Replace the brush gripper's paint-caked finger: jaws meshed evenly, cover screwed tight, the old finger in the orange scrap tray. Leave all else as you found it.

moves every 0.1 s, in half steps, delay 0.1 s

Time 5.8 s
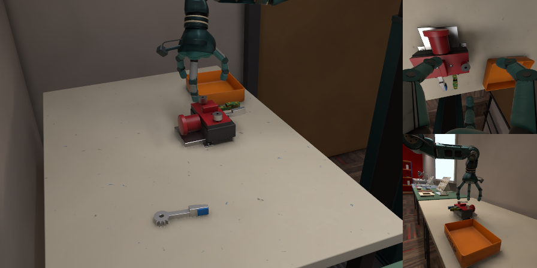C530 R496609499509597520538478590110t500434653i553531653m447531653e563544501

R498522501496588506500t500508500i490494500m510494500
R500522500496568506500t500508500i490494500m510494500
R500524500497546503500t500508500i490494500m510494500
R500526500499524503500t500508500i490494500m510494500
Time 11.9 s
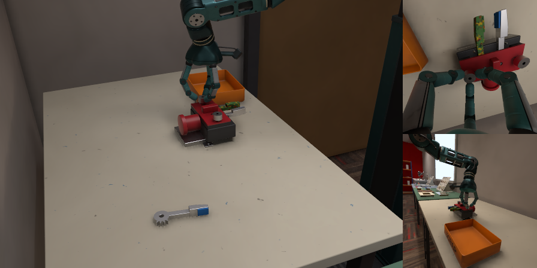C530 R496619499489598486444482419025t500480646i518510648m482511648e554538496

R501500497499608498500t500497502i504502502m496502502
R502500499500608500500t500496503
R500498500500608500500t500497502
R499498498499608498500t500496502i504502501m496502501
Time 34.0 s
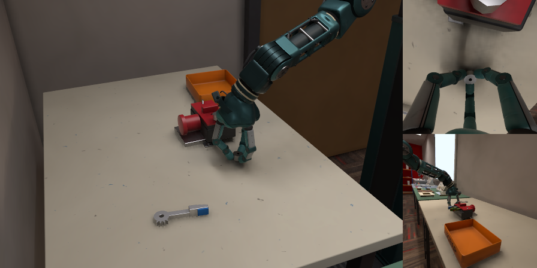C530 R517636448500600500600500501018t500483651i515509651m485508650e584552483

Ri474486482m523488485
R500500500i473486482m524488485
Ri473486482m524488485
Rt500516492i479489487m519490489
R501500502500498500500t500505498i492496497m507497497
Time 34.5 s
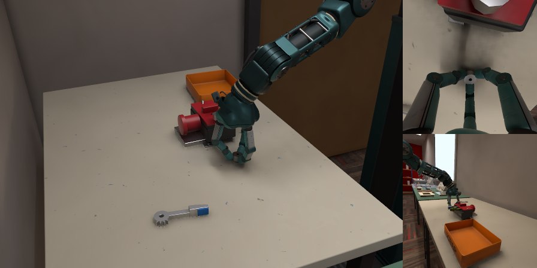C530 R516636448500600500600500501018t500483651i515509651m485509651e584551482

Rt500499500i501500500m499500500
R500500500t500499500
R500498500t500499500i501501500m499501500
R500488500500502500500t500498500i502501500m499501500
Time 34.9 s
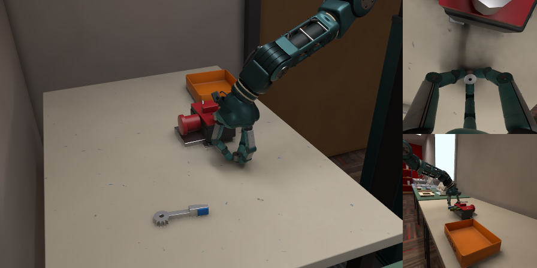C530 R516636449500600500600500502023t500481652i517510652m483510651e584552483

R500476500500506500500t500494500i505503500m495503500
R500454500499524498500t500491500i507504500m492505501
R500436500500548494500
R500426500498576490500
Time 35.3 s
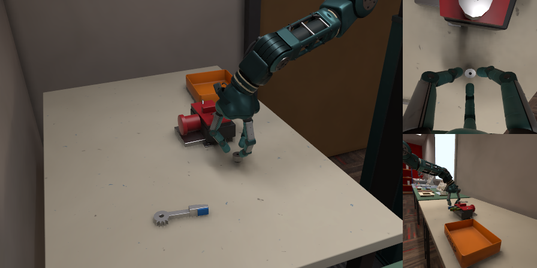C530 R517627449502600499599498484038t500473652i523513652m477514652e585552483

R496422500496598489500i502501501
R487430499494610489500t500499500
R475442501494612489500
R454464503492612490500
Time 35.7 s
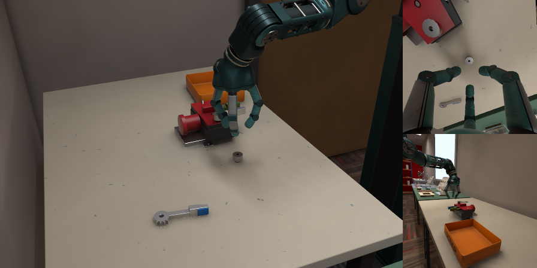C530 R514613448505599491560490421042t500471652i525515653m475515652e576547477

R435482503491612493500
R437494509492612497500
R451498512495612498500
R470498518497612499500
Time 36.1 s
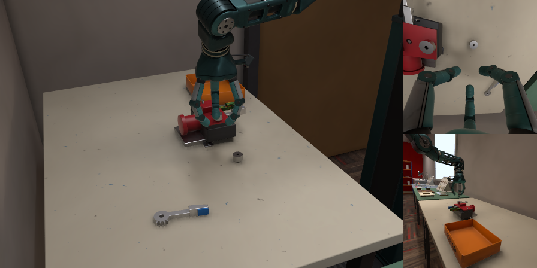C530 R502611449497599483483483403042t500471652i525515653m475515652e557535472

R484496521500612500500
R491498523500612500500
R491498523500612500500
R491500523500612500500
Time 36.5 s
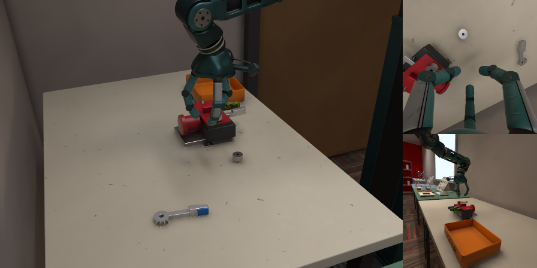C530 R499610454485598490417482447042t500471652i525515653m475515652e551530474

R490500523500612500500
R491500523500612500500
R491500523500612500500
R495500526500612500500
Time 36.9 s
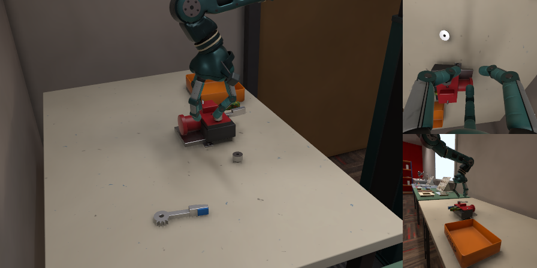C530 R497610459483598505405482524042t500471652i525515653m475515652e550531480

R500500528500612500500
R511500530498612501500
R521500533498612501500
R531502537500612500500
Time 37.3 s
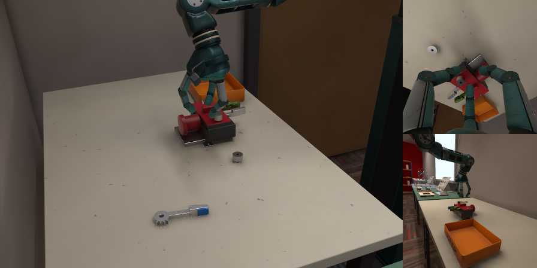C530 R499610465491598515453482587042t500471652i525515653m475515652e559540487

R533502537500612500500
R528508530500612500500
R520514520500610500500
R510522509500600500500
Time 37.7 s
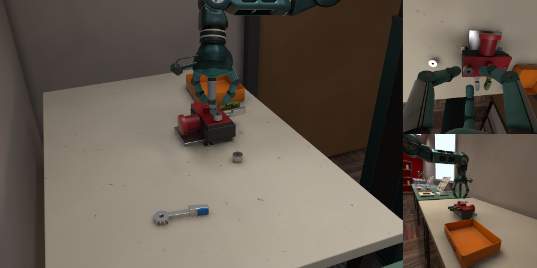C530 R505612472506598516531483593042t500471652i525515653m475515652e572548492

R501528504500586500500
R500530500500556500500
R500530500501528502500
R500522500501510502500
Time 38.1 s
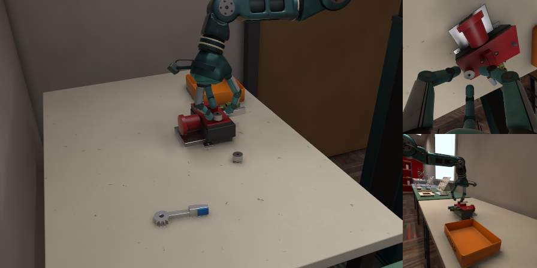C530 R505618472512598512569483571042t500471652i525515653m475515652e574549491

R502516499
hold
hold
Rt500499501
hold
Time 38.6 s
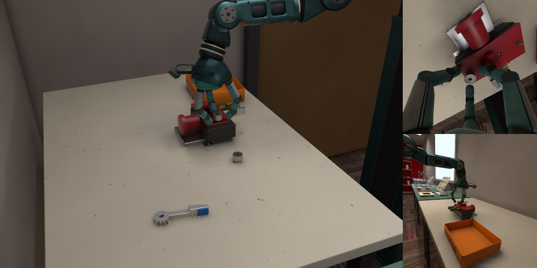C530 R505620472512599512569483570042t500471652i525515653m475515652e574549491

Rt500501501i497498500m502499501
Rt500507501i492495500m506496501
Rt500509500i493496500m507496500
R501502502502494499500t500513495i484491493m515491493
R500502500502482499500t500528485i467481476m534481477
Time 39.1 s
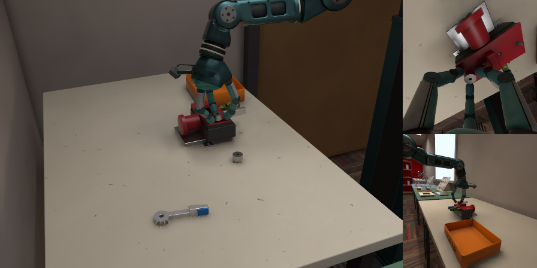C530 R505620472512598513568483571024t500480652i517510652m482510652e574549491

R500500500500448500500t500538472i456475456m544475457
R502498499500414500500t500540470i455474451m544474453
R502496499500396500500
R502496499499392498500t500538471i456475452
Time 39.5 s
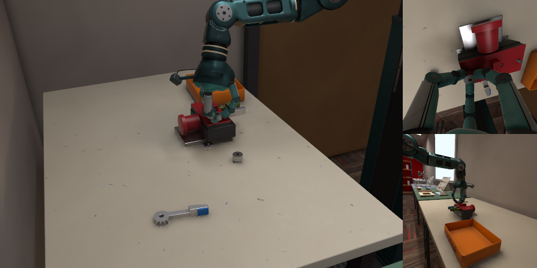C530 R505620472503598517522482596017t500483650i514508650m485509650e571548492

R503496501499392498500
R503496501500390500500
R503496501500392500500
R501496502502392499500
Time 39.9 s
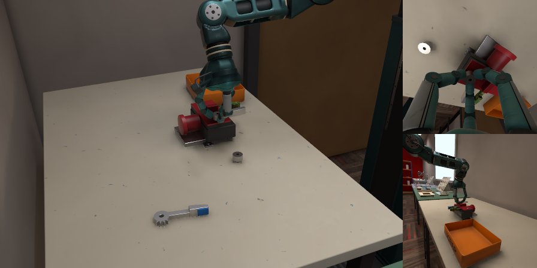C530 R506620472490599514447483583017t500483650i514508650m485509650e565545491

R501496504502392499500
R501496504502392499500
R501496504500394500500
R500496504500392500500
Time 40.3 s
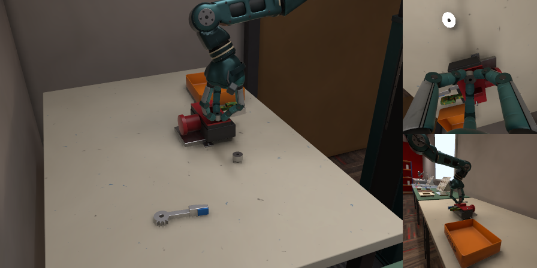C530 R506620472483599503404483520017t500483650i514508650m485508650e560541488

R500496504501392502500
R499496503501392502500
R497498503503392501500
R497498503503392501500
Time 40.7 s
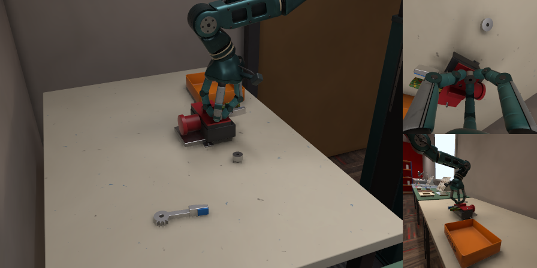C530 R506620472486598490418483445017t500483650i515508650m485508650e560541485

R497496503501392502500
R496498501500392500500
R496498501500392500500
R496496501499392503500
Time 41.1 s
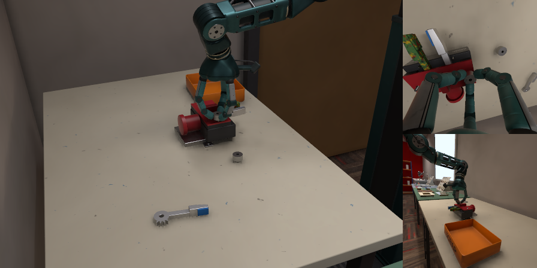C530 R506620472498599483481483403017t500483650i515508650m485508650e564543485

R496498501499390503500
R496498500501392502500
R497498499501392502500
R497498499498392501500
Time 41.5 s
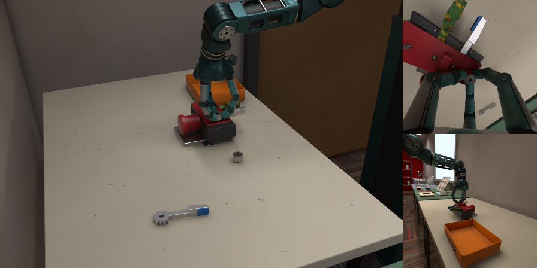C530 R505620472510599486557483419017t500484650i515508650m485509650e571547486

R497498499498392501500
R497498499498400501500
R497498499499436503500
hold
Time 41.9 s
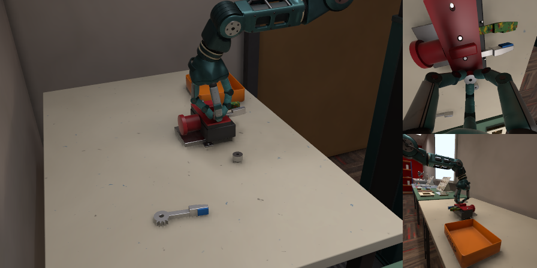C530 R505620472516599495594483472017t500484649i515508650m485509650e575549489

hold
hold
R500498500499502498500t500520488i472484480m527485481
Rt500499500i499500500m501500500
R502496499499506498500i501500500m499500500
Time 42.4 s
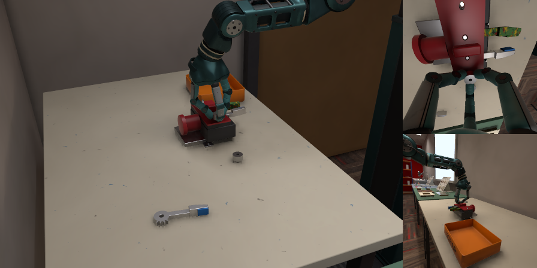C530 R505620472516599495595483473019t500483650i515509651m484509650e575549489

R503496501500518500500t500499500i501500500
R503498501499554498500t500499499i500500499m499500499
R505500502499588498500t500498499i501500499m499501499
R503500501502606499500t500490501i509505500m492505501
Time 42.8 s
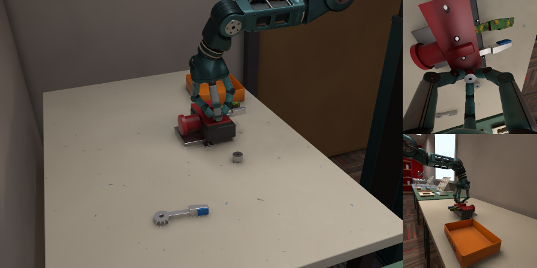C530 R505619472514598489579482441024t500480650i517510651m482510650e574549488

R503500501502608499500t500487502i511506501m490506501
R503500501500608500500t500490503i508505502m492505502
R503500501500608500500t500496501
R503500501501608497500t500500501
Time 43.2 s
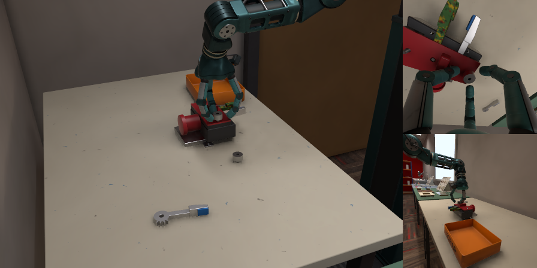C530 R506619472502598482513482402046t500468652i527516652m473515652e569546486

R500500500499608498500
R500500500500608500500
R502500499500608500500
R502500499499608498500
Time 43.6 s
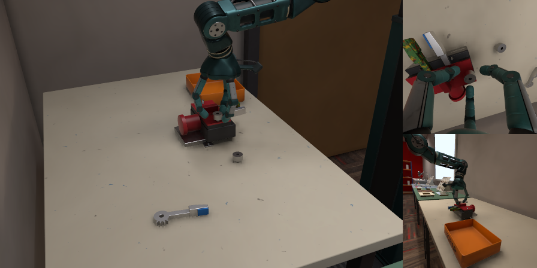C530 R506619472489598486440482422046t500469652i527516653m473516652e563542485

R502500499499608498500
R499500498500608500500
R499500498500608500500
R499500498500608500500
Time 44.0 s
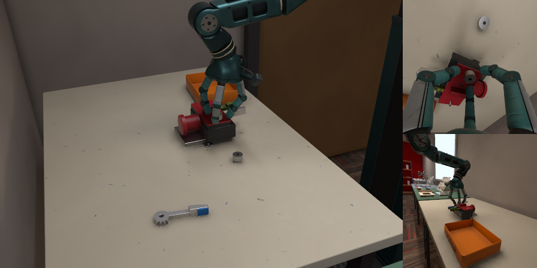C530 R506619472482598498402482489046t500469652i527516653m473516652e560541487

R499500498500608500500
R499500498498608501500
R500500500498606501500
R498500501498608501500
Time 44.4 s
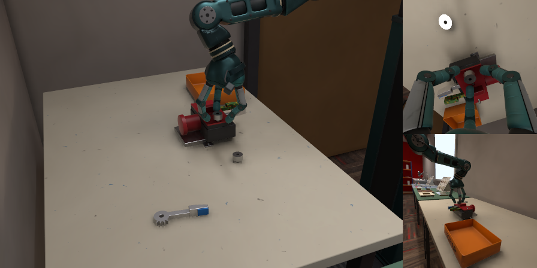C530 R506619472486598511423482562046t500469653i527516653m473516652e563543489

R498500501500608500500
R498500501500608500500
R500500500500608500500
R498500501498608501500
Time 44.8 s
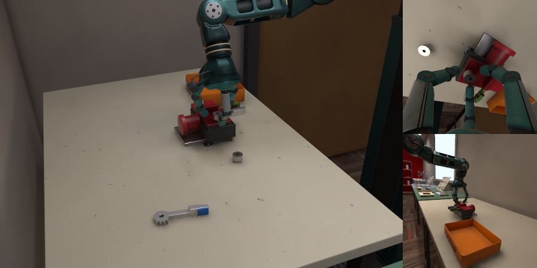C530 R506619472499598518490482598046t500469653i527516653m473516652e568546491

R498500501499608503500
R498502501501608502500
R500502500500600500500
R500502500500562500500
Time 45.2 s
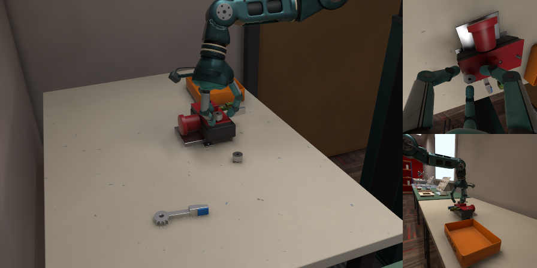C530 R505620472511598513562482577046t500469653i527516653m473516652e573549491

R499500498501524502500
R498500501501504502500
R499500503
Rt500503500i497498500m502499500
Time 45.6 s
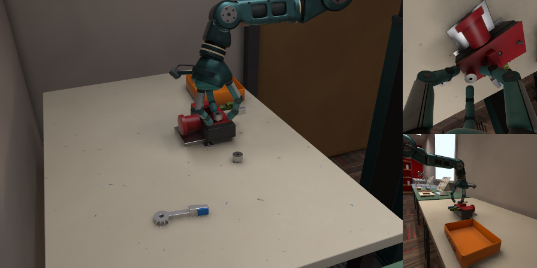C530 R506620472512599512570483570046t500469653i527516653m473516652e574549491

Rt500509500i492496500m507496500
R500500504502498499500t500513500i489494500m510494500
R500500504502494499500t500500499i494496500m510494500
R502502506502482499500t500513494i488493493m511494494
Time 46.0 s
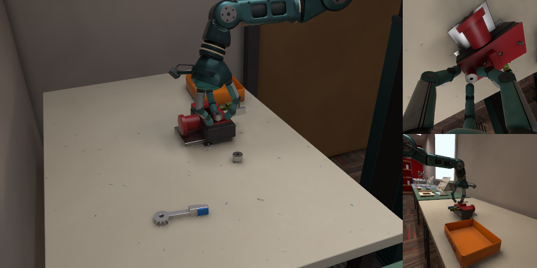C530 R505619471512599512568483571032t500472654i519511653m481511653e574549491

R505502507502448499500t500528484i472484478m526485480
R504500505500414500500t500542472i459476459m538478461
R500498500500396500500t500536473i458476455m539478458
R500496500500390500500t500533476i460477458m538478460
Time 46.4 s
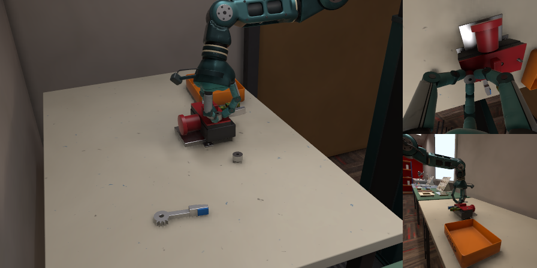C530 R506620472504598517523482596018t500483648i515509649m486508648e571548492

R501494502499390498500i460477458
R501494502499390498500
R501494502499390498500
R501494502500390500500
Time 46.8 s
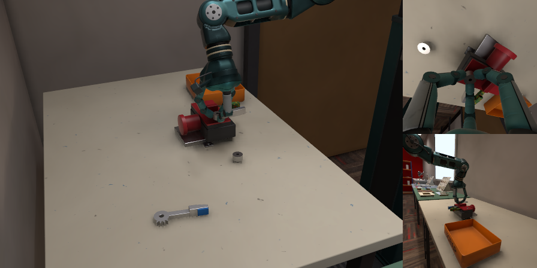C530 R506620472490598515448482583017t500483648i515509649m486508648e565545491

R501494504500390500500
R501494504502390499500
R501496504502390499500
R501494504502390499500
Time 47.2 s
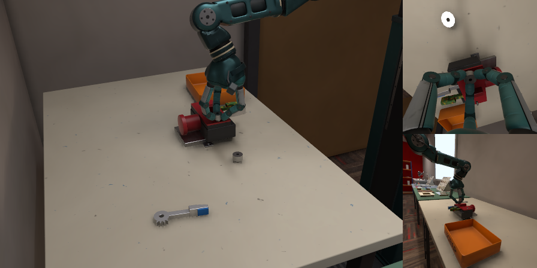C530 R506620472482598503404482520017t500483648i515509649m486508648e561542488

R501494504502392499500
R499496503502392499500
R499496503502392499500
R499496503500392500500
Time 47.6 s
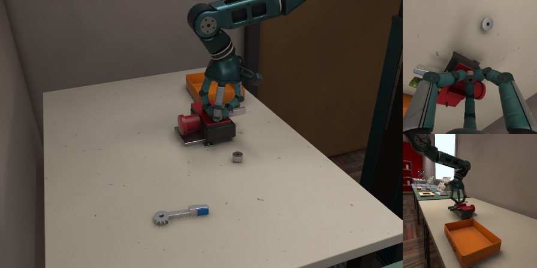C530 R506620472486598490418482445017t500483648i515509649m486508648e560541486

R499496503500392500500
R499496503501392502500
R499496503501392502500
R499496503501392502500t500531478i459477458m539479460
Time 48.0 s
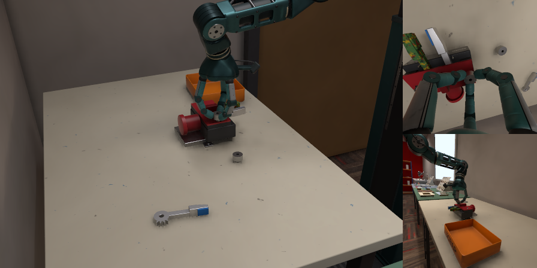C530 R505620472497598482481482403017t500483648i515509649m486508648e565544485

R499496503501392502500
R499496503501392502500i459478457m539479459
R498496501500392500500i459478457m539479459
R498496501498390501500i459478457m539479459
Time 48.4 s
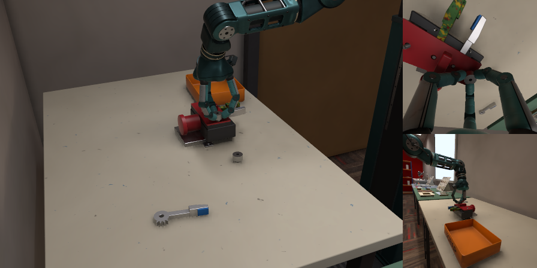C530 R505620472511598486556483419017t500483648i515509649m486508648e571547486

R500496500498392501500i459478457m539479459
R500496500499400503500i458478457m539479459
R499496503498436501500i459478457m539479459
R499496503498476501500i458478457m539479459
